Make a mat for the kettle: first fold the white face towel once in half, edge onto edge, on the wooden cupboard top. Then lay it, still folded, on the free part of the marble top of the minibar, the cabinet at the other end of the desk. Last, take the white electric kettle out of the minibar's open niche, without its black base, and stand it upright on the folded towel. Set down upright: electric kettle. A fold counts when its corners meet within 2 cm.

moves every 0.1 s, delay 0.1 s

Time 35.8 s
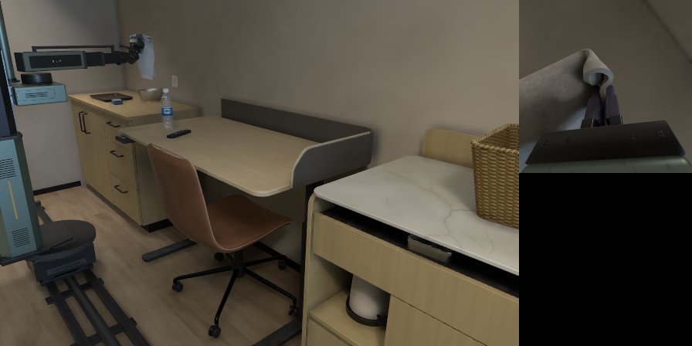C519 R306498921509434574492425434006e286530865

B500483500
B500476500
B500470500
B500464500
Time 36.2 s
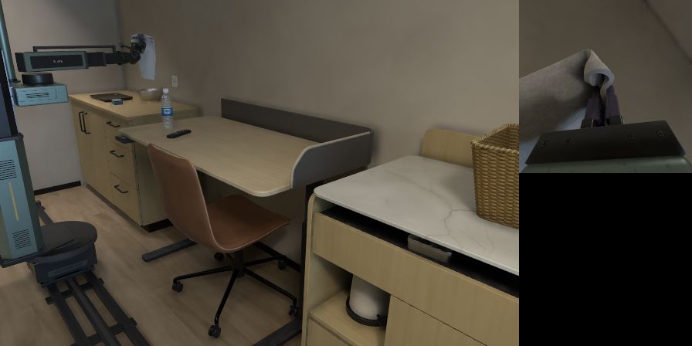C519 R310498916509434574492425434006e291530860

B500458500
B500453500
B500448500
B500444500
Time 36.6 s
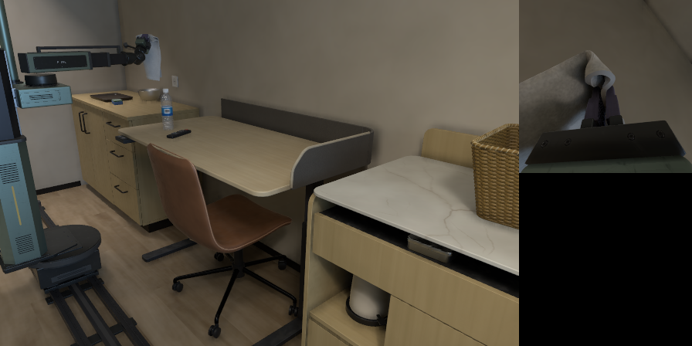C519 R322498902509433574492425434006e302530846

B500440500
B500436500
B500434500
B500432500
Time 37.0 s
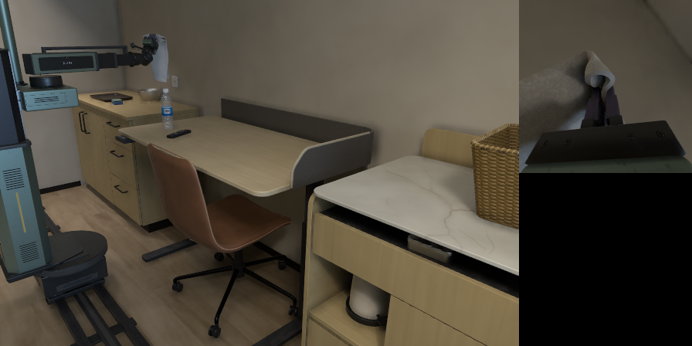C519 R339498882509434574492425434006e320530826

B500430500
B500429500
B500429500
B500429500
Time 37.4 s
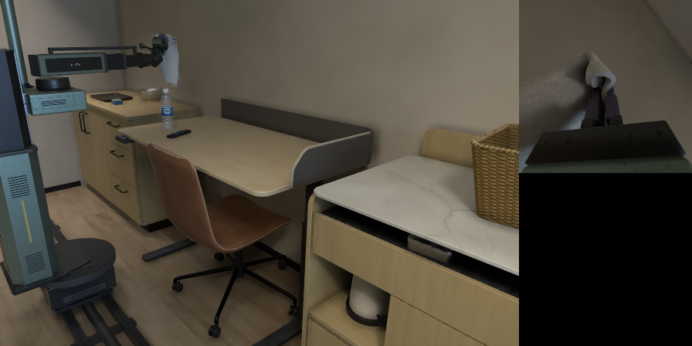C519 R360498858509433574492425434006e340530802

B500430500
B500432500
B500435500
B500438500
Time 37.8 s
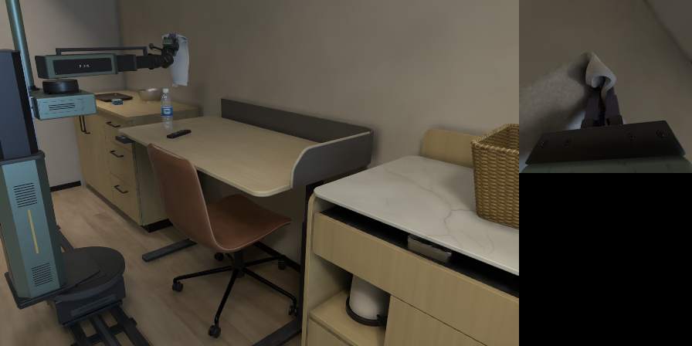C519 R380498834509434574492425434006e360530778

B500441500
B500444500
B500449500
B500454500
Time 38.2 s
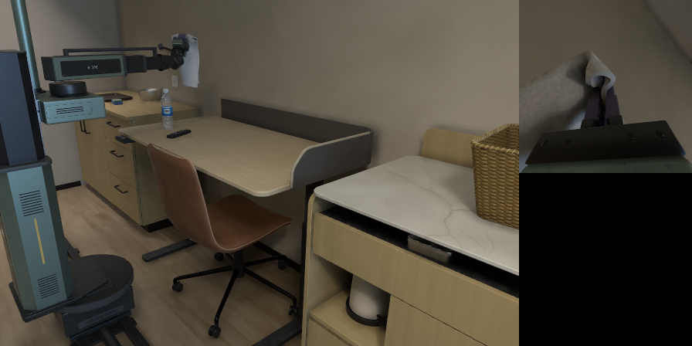C519 R399498811509433574492425434006e381530754

B500460500
B500465500
B500471500
B500477500
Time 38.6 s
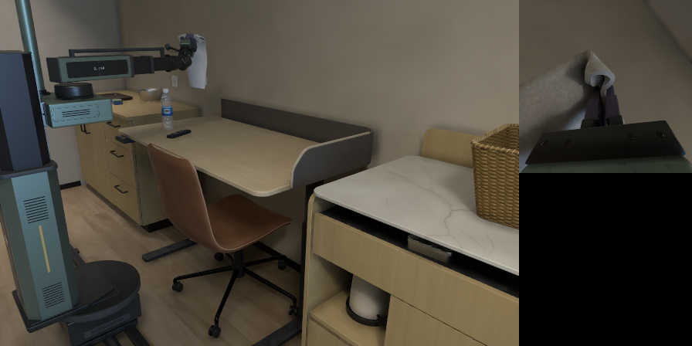C519 R409498800509434574492425434006e389530744

B500484500
B500491500
hold
B500496497
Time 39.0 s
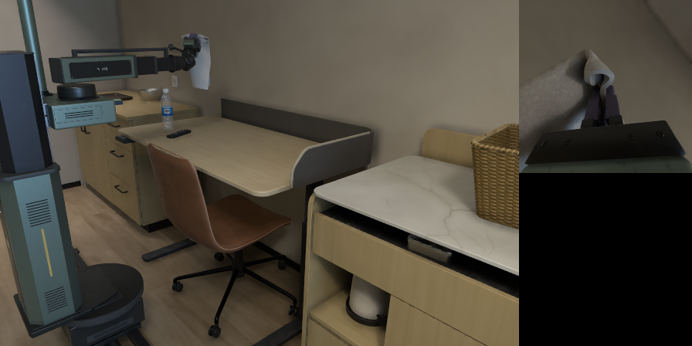C519 R414498794509434574492425434006e394530738

B500491493
B500484488
B500477484
B500471481
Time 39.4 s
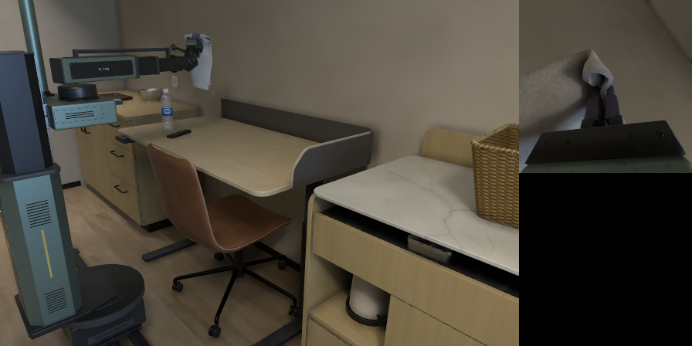C519 R420498789511434574490425434006e399530734

B501466477
B502461473
B503456469
B505451466
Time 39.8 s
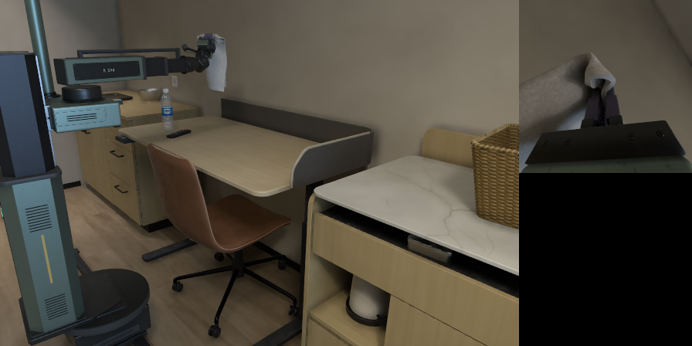C519 R440498770516434573486425435006e415530716

B506446464
R500500500500501500500 B508442461
R500499499 B511439459
B513437457
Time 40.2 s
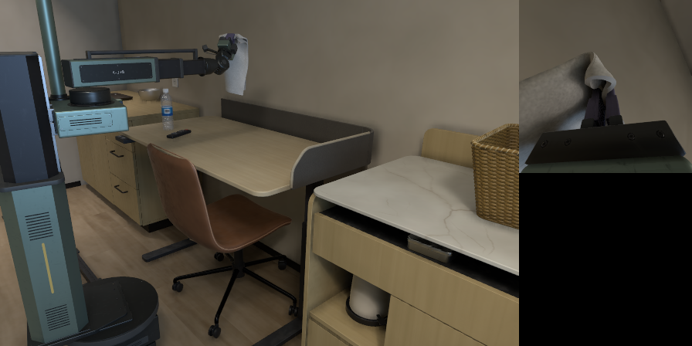C519 R476498732525434570477425438006e448530678

B515435455
B518433454
B522432453
B524433453
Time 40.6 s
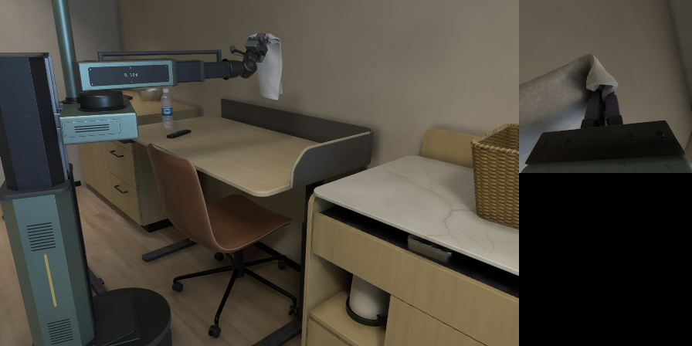C519 R508498695534433567470425441006e471530649

B526434453
B528436454
B530438454
B532441455
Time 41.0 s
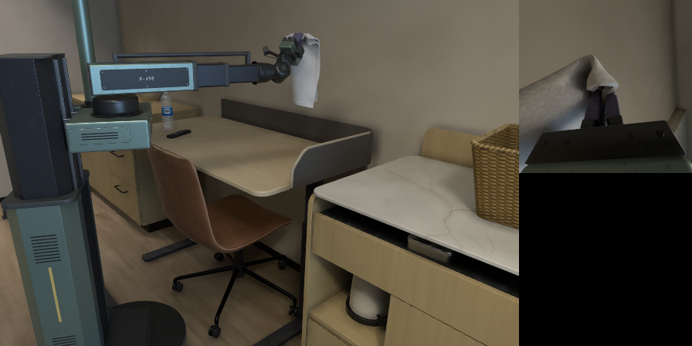C519 R544498647543434561462425446006e500530607

B532445458
B531449460
B531453462
B531458464
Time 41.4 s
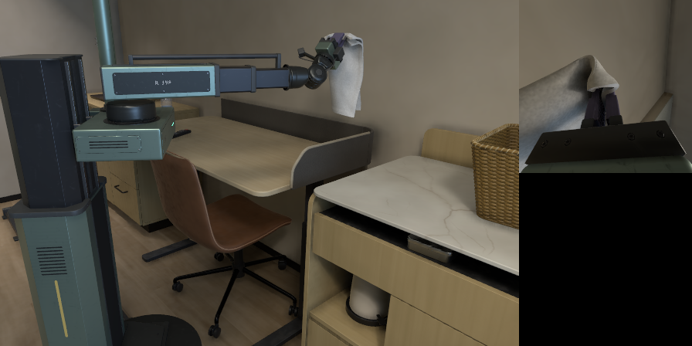C519 R577498597552433554454425452006e530530560

B529462467
B526467471
R498499500 B524472475
B521476478
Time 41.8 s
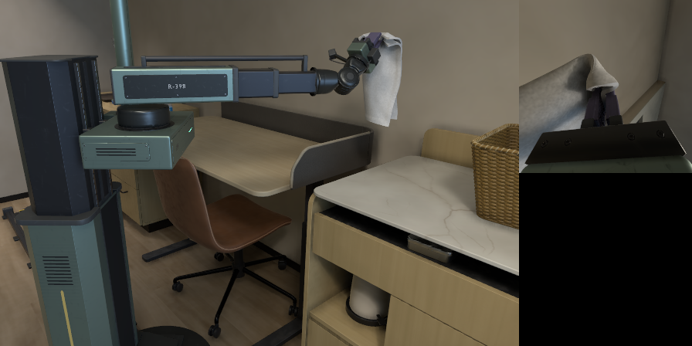C519 R596498564557433549450425457006e545530533

B517481482
B513486486
B510490490
B506495494
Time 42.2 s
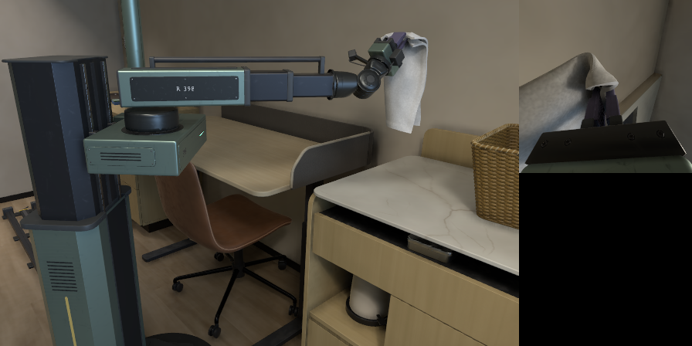C519 R604498547559434546448425459006e551530522

hold
hold
hold
hold
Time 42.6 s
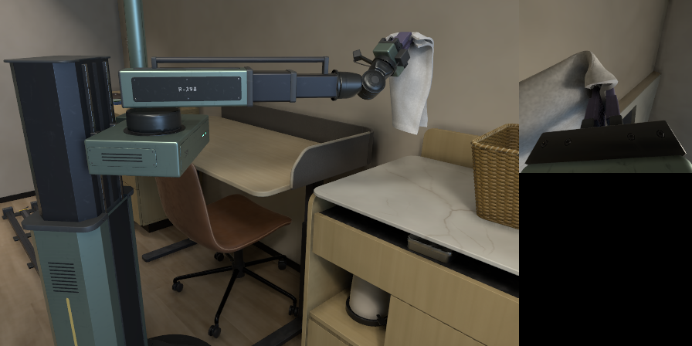C519 R606498544559433545447425460006e552530519

hold
hold
hold
hold
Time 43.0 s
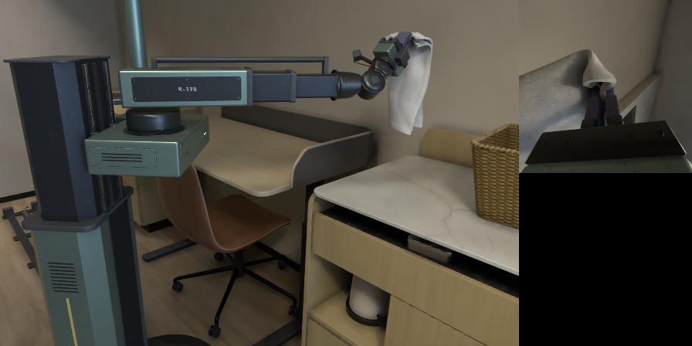C519 R606498544559433545447425460006e552530519

hold
hold
hold
hold
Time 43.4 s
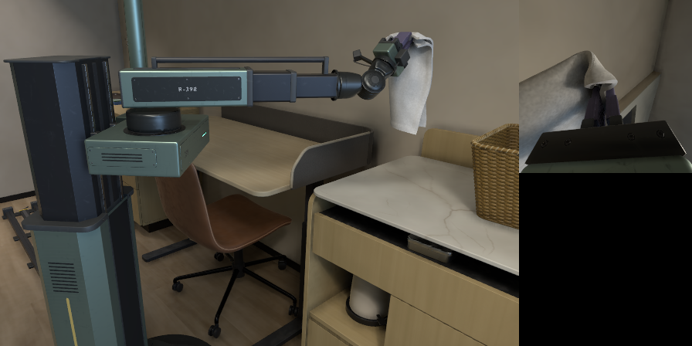C519 R606498544559433545447425460006e552530519

hold
hold
hold
hold
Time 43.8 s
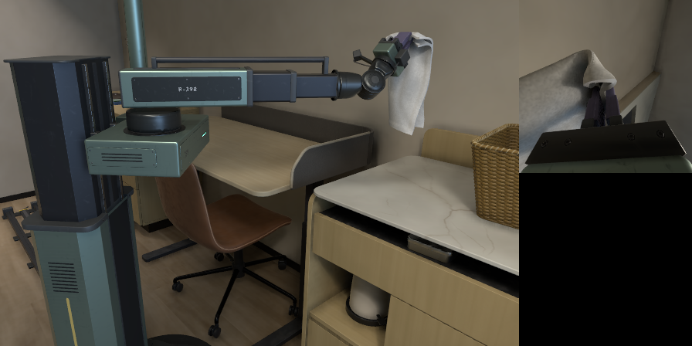C519 R606498544559433545447425460006e552530519

hold
R500495500e500495500
R500488500e500488500
R500480500e501482500
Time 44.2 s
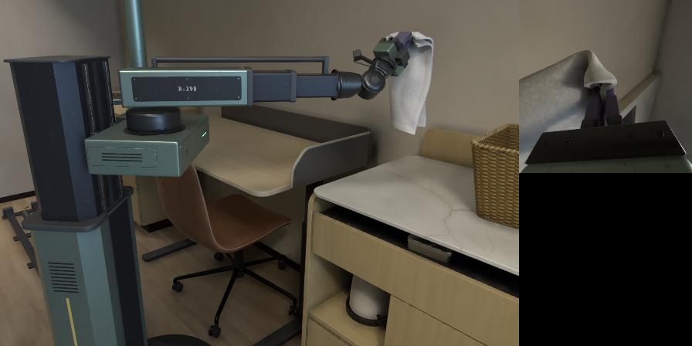C519 R606497544560434545447425460006e552529519

R500474500e502479501
R500472500e502478501
R500474500e501479501
R500474500e500479500
